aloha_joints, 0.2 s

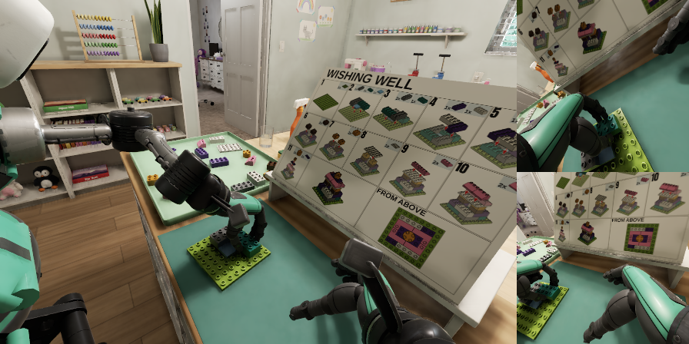R joints 91 108 -83 125 -51 32 -172, 462 -292 64, 0 70 -72, 100 0 0, 96, tips 15 -12 123, 21 106 124, 4 106 125, -13 107 122, -28 104 102. L joints 100 7 -87 110 43 -100 97, 467 -115 29, 4 -2 -100, -100 -1 -4, 26, tips 15 -26 124, 23 -66 125, 6 -67 126, -10 -43 56, -22 -42 51. Torso joints 105. Camera 222 -382 393, 62 62 -48, 72 -70 4
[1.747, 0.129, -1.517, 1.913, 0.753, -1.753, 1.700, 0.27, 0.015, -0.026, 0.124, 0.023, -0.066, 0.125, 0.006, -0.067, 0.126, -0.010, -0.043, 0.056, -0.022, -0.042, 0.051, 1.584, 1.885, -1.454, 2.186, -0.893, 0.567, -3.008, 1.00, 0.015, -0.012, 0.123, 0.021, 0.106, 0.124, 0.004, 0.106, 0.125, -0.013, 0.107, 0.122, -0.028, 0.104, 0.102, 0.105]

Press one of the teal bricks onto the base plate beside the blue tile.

[1.740, 0.131, -1.526, 1.912, 0.746, -1.748, 1.702, 0.11, 0.019, -0.057, 0.113, 0.022, -0.050, 0.120, 0.006, -0.052, 0.120, -0.011, -0.042, 0.056, -0.022, -0.042, 0.051, 1.583, 1.883, -1.453, 2.184, -0.894, 0.567, -3.007, 1.00, 0.015, -0.012, 0.123, 0.021, 0.106, 0.124, 0.004, 0.106, 0.125, -0.013, 0.107, 0.122, -0.028, 0.104, 0.102, 0.105]
